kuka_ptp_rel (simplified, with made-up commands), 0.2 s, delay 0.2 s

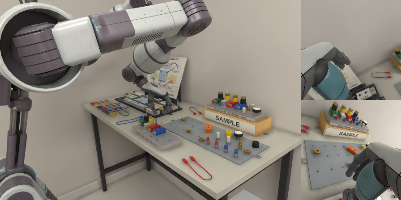R joints 116 16 -122 115 -115 91 -30, 590 -4 973, 4 -1 -100, 69 -73 4, 30, tips 21 33 153, 34 83 155, 9 83 155. L joints 91 35 -45 102 52 -105 45, 752 160 1325, 0 0 -100, -100 0 0, 119, tips 22 14 152, 30 -130 154, 6 -130 154. Torso joints 534. Camera -125 -869 1372, 58 76 -29, 78 -62 -7

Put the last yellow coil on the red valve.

R: PTP_REL {A1 0.35, A2 5.35, A3 -1.59, A4 -1.03, A5 -4.28, A6 -4.79, A7 -8.08}
R: GRIP(29.5)
L: PTP_REL {A1 -0.21, A2 -0.01, A3 -0.09, A4 -0.08, A5 -0.05, A6 0.13, A7 -0.01}
SET_torso({t1 0.9})
